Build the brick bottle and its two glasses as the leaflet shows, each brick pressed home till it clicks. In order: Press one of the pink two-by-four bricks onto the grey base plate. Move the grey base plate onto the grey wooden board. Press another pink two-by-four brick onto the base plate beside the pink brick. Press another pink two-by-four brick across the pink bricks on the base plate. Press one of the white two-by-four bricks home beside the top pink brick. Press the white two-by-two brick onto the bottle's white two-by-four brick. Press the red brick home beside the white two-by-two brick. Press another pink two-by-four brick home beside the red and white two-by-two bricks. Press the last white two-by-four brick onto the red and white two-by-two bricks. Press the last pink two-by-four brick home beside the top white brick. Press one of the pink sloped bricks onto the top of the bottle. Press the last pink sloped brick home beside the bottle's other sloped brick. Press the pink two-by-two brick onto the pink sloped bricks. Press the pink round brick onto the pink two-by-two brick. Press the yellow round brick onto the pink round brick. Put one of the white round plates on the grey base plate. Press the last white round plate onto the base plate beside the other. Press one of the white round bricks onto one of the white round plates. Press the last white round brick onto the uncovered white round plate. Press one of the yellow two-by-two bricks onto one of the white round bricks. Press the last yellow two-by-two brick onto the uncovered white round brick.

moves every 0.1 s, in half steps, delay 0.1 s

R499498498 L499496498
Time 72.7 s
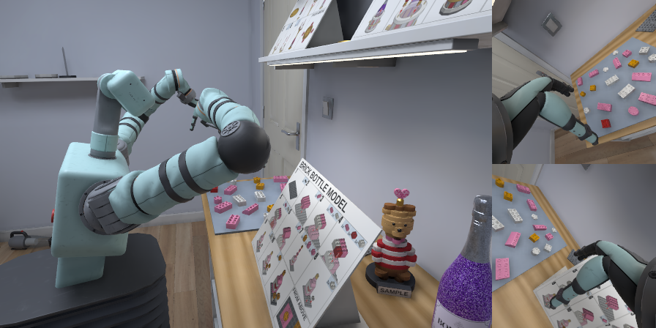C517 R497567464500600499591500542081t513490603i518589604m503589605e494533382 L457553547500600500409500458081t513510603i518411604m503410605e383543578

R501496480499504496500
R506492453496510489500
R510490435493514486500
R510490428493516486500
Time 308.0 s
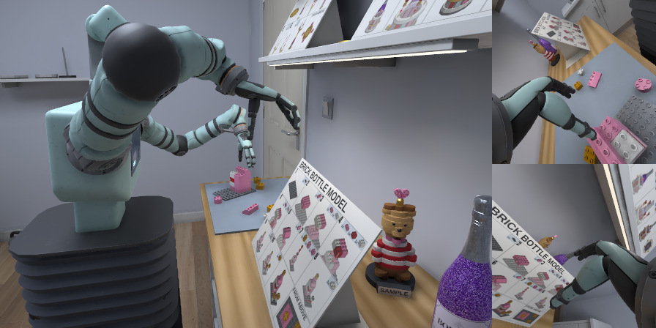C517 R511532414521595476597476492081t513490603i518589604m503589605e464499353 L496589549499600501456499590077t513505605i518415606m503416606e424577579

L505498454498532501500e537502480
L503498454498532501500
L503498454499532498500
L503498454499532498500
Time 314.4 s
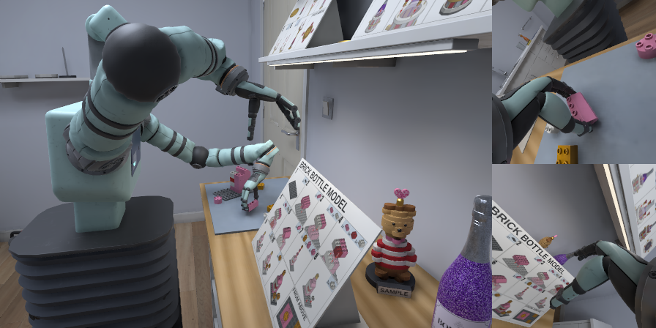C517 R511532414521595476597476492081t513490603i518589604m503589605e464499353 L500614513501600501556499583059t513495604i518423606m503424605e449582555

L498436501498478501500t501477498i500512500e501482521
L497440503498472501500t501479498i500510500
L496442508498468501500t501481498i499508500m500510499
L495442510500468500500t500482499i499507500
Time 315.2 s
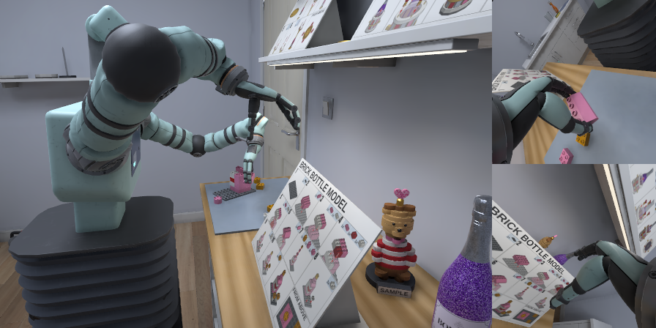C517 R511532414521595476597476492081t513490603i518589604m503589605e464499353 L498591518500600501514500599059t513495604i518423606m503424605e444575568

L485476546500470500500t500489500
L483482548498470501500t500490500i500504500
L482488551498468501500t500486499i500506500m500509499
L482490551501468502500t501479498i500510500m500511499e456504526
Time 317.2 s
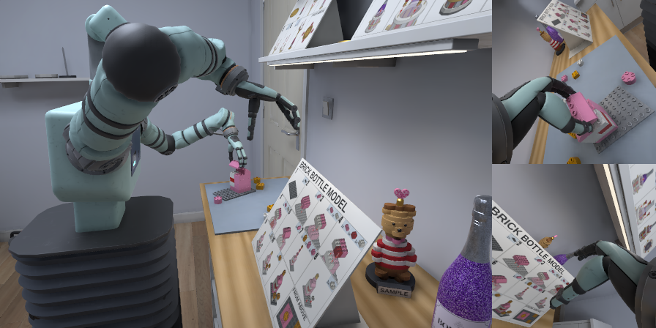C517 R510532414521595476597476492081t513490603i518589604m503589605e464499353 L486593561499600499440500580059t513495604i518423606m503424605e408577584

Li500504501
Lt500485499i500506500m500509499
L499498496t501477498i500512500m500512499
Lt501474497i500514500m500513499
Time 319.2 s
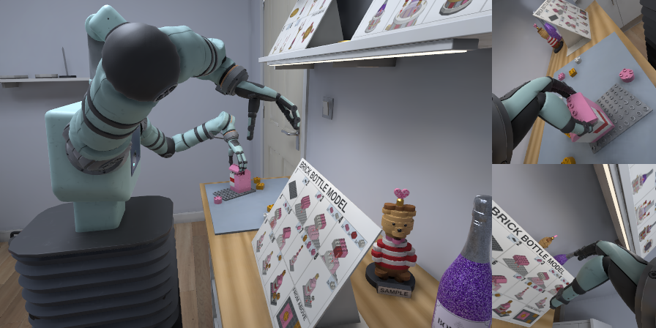C517 R510532414521595476597476492081t513490603i518589604m503589605e464499353 L486598561497600499439499579058t513495604i518424606m504424605e408580583

Lt501479498i499509500m500511499
Lt501481499i499508500m500510499
Lt500483499i500506500m500509499
Lt500485499
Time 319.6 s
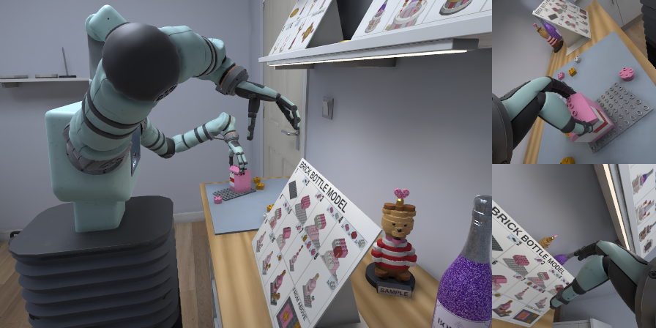C517 R510532414521595476597476492081t513490603i518589604m503589605e464499353 L486598561497600499439499579059t513495604i518424606m503424605e408580582

Lt500486499i500505500m500508499
Lt500487499i500504500
Lt500488500m500507500
Lt500489500i500503501m500506500
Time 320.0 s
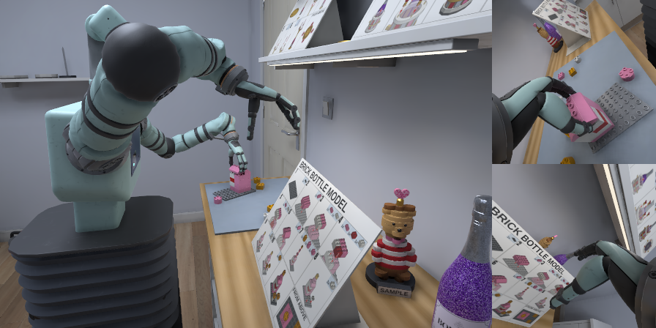C517 R510532414521595476597476492081t513490603i518589604m503589605e464499353 L486598561497600499439499579059t513496604i518424606m503424605e408580582

Lt500490500
Lt500489500m500508499
L500498500t500484499i500508500m501510499
L500500500499502498500t501479498i500511500m501511498
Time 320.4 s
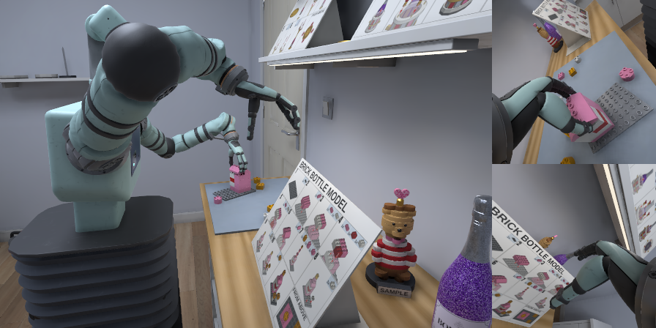C517 R510532414521595476597476492081t513490603i518589604m503589605e464499353 L487598561497600499439499579059t513495604i518424606m503424605e408580582

L500500500t501478498
L499500498t500480498i499509500m500510499
L499500498t500482499i499507500
L499500498t500484499i500506500m500508499
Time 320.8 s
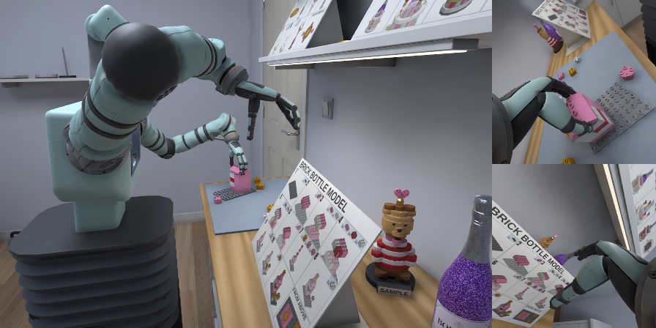C517 R510532414521595476597476492081t513490603i518589604m503589605e464499353 L487599561498600499440500580058t513495604i518424606m503424605e408581582

L499500498t500486499i500505500m500507499
L500500500t500487500
L498500501t500488500i500504501
L497498499t500489500m500508500
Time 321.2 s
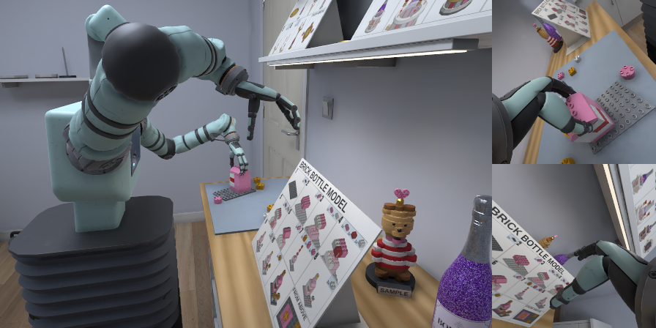C517 R510532414521595476597476492081t513490603i518589604m503589605e464499353 L487600561498600499440500580059t513495605i518423606m503424605e408581582

Lt500488500
Lt500482498i500509500m500510499
Lt501475497i500513500m500512499
Lt501475497i500513500m501513499
Lt501477497i500512500
Lt501480498i500510500m500511499
Lt500482499i499508500m500509499
Lt500485499i499506500m500508499
Lt500493500i500503500m500504500
L498496501t501500500i501500500m501500500
L498490501t500501500i501499500m500499500
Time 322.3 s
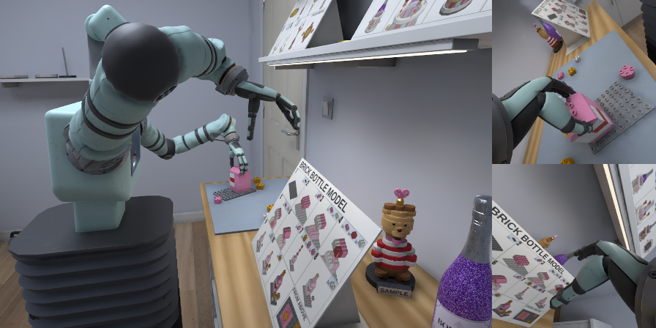C517 R510532414521595476597476492081t513490603i518589604m503589605e464499353 L487600561498600499440500580060t513496604i518423606m503423605e408581582

L497482499t500501500i500499500m500499500
L497478499t500501500i500498500m500498500
L497478499503500497500t500503500i500497501m500497500
L497480497t500508500i500493500m500494500
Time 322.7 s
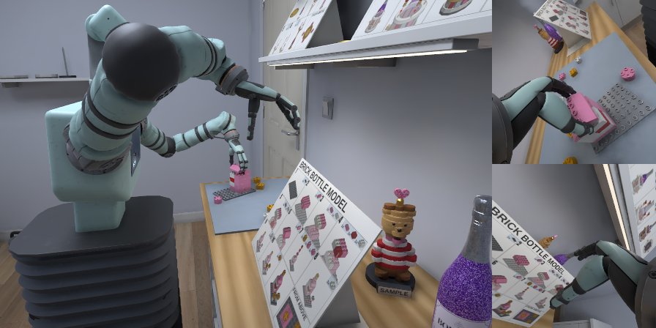C517 R510532414521595476597476492081t513490603i518589604m503589605e464499353 L487596561499600500440500580065t513498604i518420606m504421605e408579583

L494482496t500506500i500495500m500496500
L494488496i499499499m500498500
L497494497i499502500
hold
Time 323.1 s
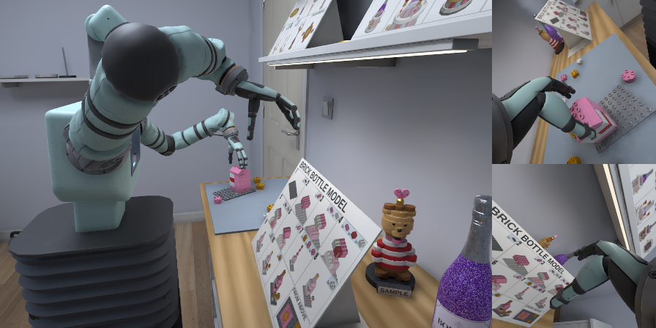C517 R510532414521595476597476492081t513490603i518589604m503589605e464499353 L486594561500600500440500580074t513504604i518417606m503417605e408578584

hold
L497496499500508500500t500496500i500502500m500503500
L497496499500516500500t500491500i500507500m500508500
L499498498500518500500t500488500i500510500m500512500
L497498499500518500500t500489500i500510500m500512500
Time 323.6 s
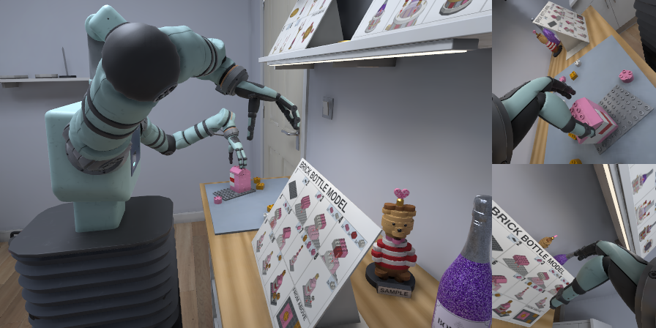C517 R510532414521595476597476492081t513490603i518589604m503589605e464499353 L486594561499600500446500584063t513498605i517422606m504422605e410577584

L497496497500518500500t500489500i500509500m500512500
L497498497500516500500t500489500i500510500m500512500e514502497
L497498497500516500500t500490500i500510500m500512500
L497496497500516500500t500491500i500511500m500506500
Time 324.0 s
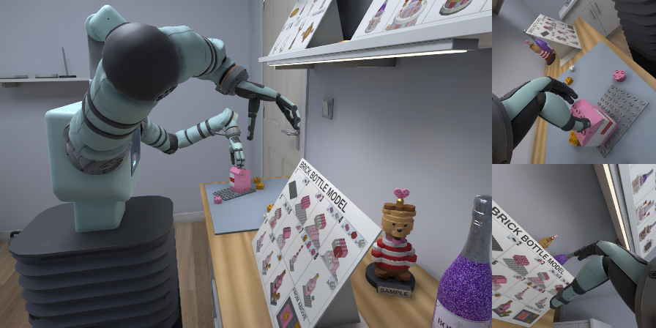C517 R510532414521595476597476493081t513490603i518589604m503589605e464499353 L486594560499600500458500591036t513485605i517435606m504438606e412577584

L497496499500510500500t500497500m500505500
Lt500496500
Lt500497499i500504499m500503499
Lt500491498i500507498m500504499
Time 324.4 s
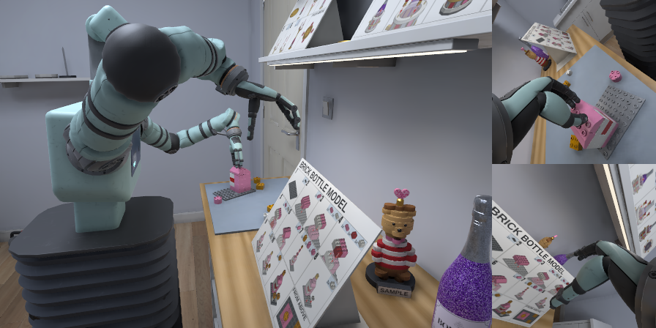C517 R510532414521595476597476493081t513490603i518589604m503589605e464499353 L486594560499600500463500593022t513479605i517444606m504444606e413576584

Lt500499500i501500500m500499500
Li500498500m500499500
hold
hold
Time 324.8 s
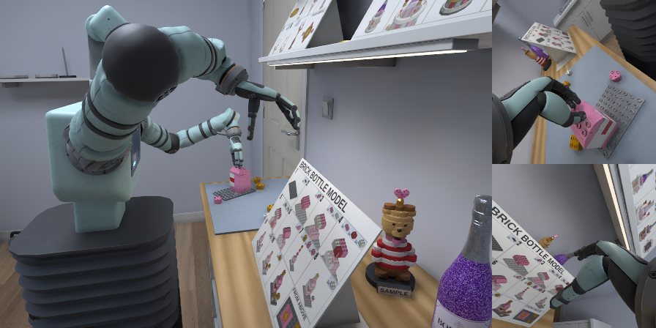C517 R510532414521595476597476492081t513490603i518589604m503589605e464499353 L486594560499600500463500593017t513475604i518446605m504445605e413576584

hold
L498504501
L496510501502500499500
L496510501
